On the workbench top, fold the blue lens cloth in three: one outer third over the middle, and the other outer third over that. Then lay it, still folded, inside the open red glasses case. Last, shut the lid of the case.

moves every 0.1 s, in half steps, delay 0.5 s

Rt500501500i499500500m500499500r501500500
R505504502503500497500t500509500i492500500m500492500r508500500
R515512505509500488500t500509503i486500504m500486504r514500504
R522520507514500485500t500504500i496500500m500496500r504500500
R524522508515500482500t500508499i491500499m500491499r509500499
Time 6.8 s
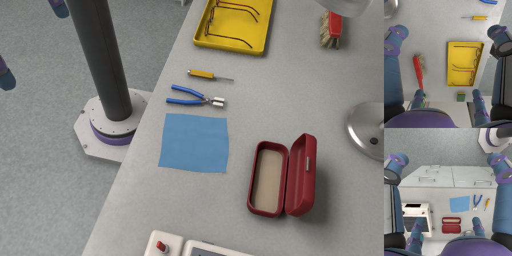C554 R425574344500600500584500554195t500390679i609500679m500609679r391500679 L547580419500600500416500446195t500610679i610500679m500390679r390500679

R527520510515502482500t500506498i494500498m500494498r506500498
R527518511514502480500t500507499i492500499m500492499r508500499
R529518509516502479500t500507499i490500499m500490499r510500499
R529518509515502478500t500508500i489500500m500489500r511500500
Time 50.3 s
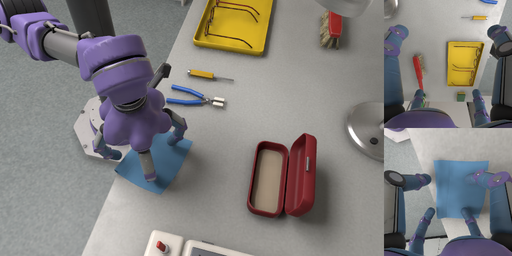C554 R474648343499599510529510405099t500440679i560500679m500559678r440500679 L547580419500600500416500446195t500610679i610500679m500390679r390500679

R502500493t500504500m500497501
R502502493t500504500i495500500m500497501r505500500
R502502493t500505500i496500500m500496501r504500500
R502502493503500501500i494500500m500496501r505500500
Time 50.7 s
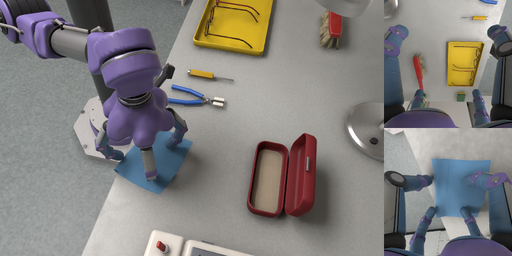C554 R474649342496600504529505404091t500444678i555500678m500555678r446500678 L547580419500600500416500446195t500610679i610500679m500390679r390500679

R502502493t500504500m500496500r505500500
Rt500501500i498500499m500499500r502500499
Rt500505499i494500498m500494499r507500498
R500502500t500502500i499500500m500499501r501500500
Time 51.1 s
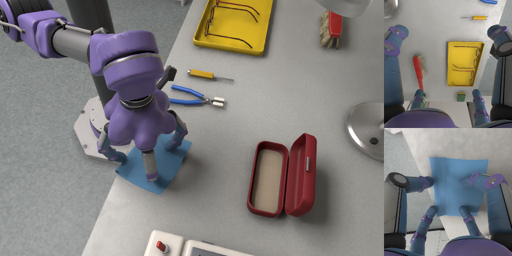C554 R474649341496600504529506404083t500448679i551500679m500551678r449500679 L547580419500600500416500446195t500610679i610500679m500390679r390500679

Rt500502499i495500499m500497499r504500499
Rt500505499i491500498m500492498r508500498
Rt500508498i488500497m500490497r512500497
Rt500506499r509500498
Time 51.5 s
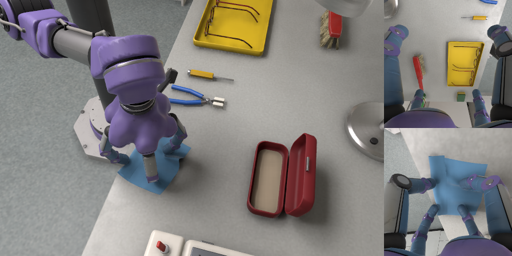C554 R475649339495600505529507404073t500453679i546500679m500545678r454500679 L547580419500600500416500446195t500610679i610500679m500390679r390500679

Ri496500499m500497499r504500499
Ri500500501m500500501r500500501
Rt500499501i502500502m500502502r498500502
Ri503500502m500503502r497500502
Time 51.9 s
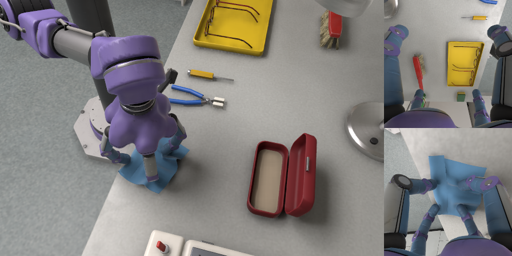C554 R475649339495600505529507404065t500456678i541500678m500541677r459500677 L547580419500600500416500446195t500610679i610500679m500390679r390500679

Rt500499501
Rr498500501
Rm500501501
R499500503t500499501i503500501m500502501r498500501
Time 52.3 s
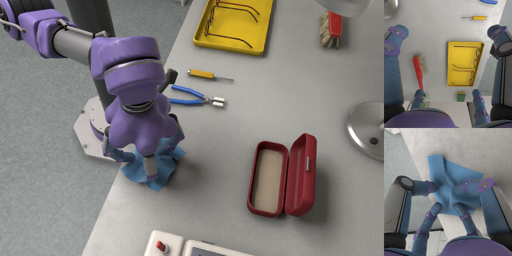C554 R475649339495600506529507404052t500462677i533500676m500534676r467500676 L547580419500600500416500446195t500610679i610500679m500390679r390500679

R498500507498500501500m500503501r497500501
R497500510t500488501i515500501m500514501r486500501
R497500510t500491501i512500501m500511501r489500501
R496500508t500490500i513500500m500514500r487500500
R496502508t500495500m500511500r494500500
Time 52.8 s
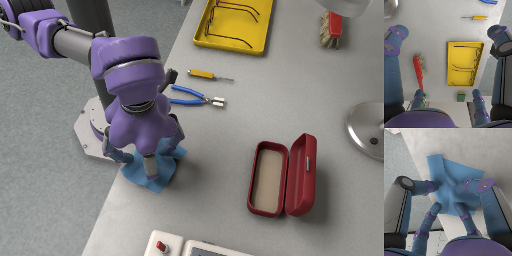C554 R475649339495600506529507404057t500461678i535500678m500537678r464500678 L547580419500600500416500446195t500610679i610500679m500390679r390500679

R499502509499500503500t500490500i511500500m500517500r489500500
R499500509t500491500i510500500m500517500r490500500
R498500507m499515500
Ri505500500m499511500
